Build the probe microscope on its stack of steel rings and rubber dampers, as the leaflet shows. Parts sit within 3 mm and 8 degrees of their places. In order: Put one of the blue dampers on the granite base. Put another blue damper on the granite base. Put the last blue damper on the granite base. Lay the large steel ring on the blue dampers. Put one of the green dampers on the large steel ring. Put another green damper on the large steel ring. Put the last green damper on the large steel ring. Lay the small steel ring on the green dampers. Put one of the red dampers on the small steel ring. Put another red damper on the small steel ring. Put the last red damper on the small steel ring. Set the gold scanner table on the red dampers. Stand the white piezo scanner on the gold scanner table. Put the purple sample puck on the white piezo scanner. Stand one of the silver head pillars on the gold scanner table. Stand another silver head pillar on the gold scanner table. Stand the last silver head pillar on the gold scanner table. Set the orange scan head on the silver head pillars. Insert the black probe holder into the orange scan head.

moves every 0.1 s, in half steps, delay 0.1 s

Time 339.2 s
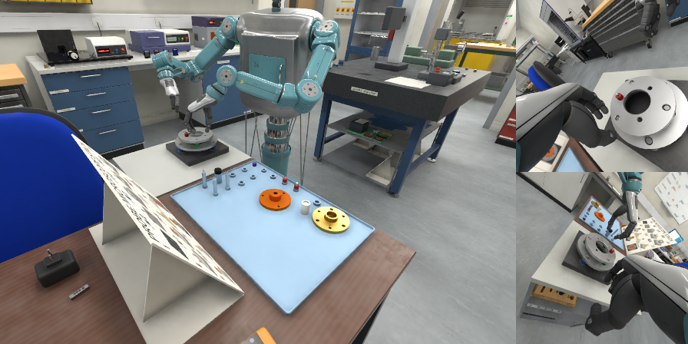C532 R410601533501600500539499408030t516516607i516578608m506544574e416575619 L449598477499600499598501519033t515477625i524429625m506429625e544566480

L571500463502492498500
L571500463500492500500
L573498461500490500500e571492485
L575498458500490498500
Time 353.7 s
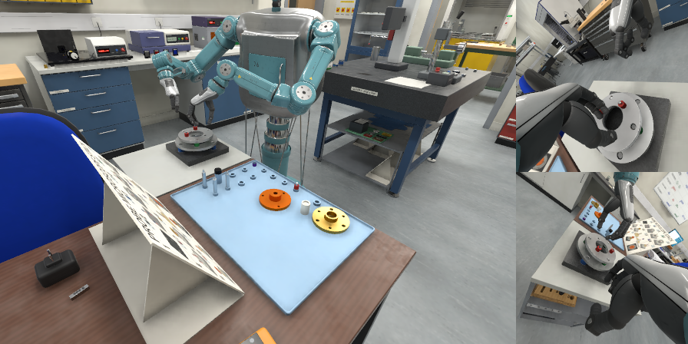C532 R410601533501600500539500408030t516516607i516578608m506544574e416575619 L448598494500600499598500517033t515478624i524429625m506429625e541570485

L556502457500494500500
L558502455500494500500
L560500453502494500500
L560498453502492498500
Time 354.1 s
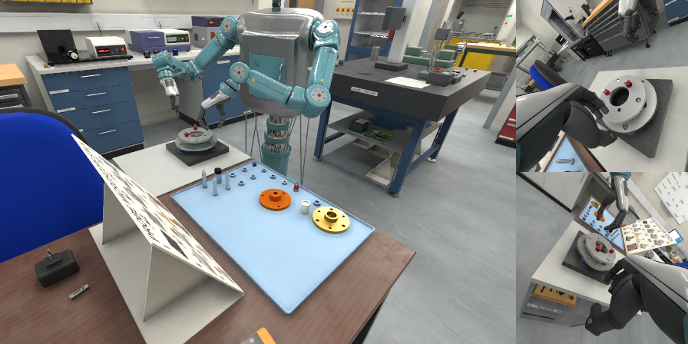C532 R410601533501600500539499408030t516516607i516578608m506544574e416575619 L460598485500600499598500522033t515478624i524429625m506429625e553571481

L561500450500492498500e562488483
L563502448500492500500e566486484
L565500446500492500500
L567500446500492500500
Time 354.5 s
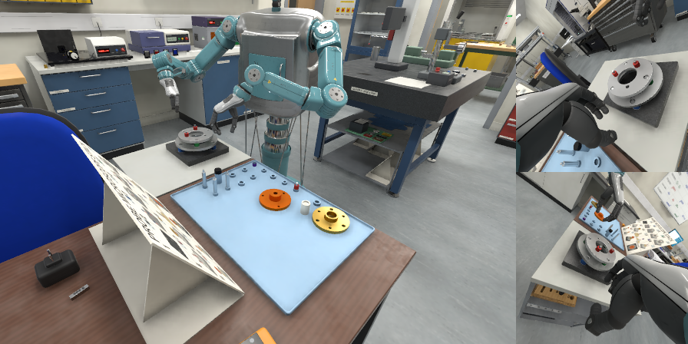C532 R410601533501600500539499408030t516516607i516578608m506544574e416575619 L473598475500600500596500527033t515478624i524429625m506429625e566569478

L567500446500494500500
L567500447500494500500
L567500446500492500500
L569502445500492498500
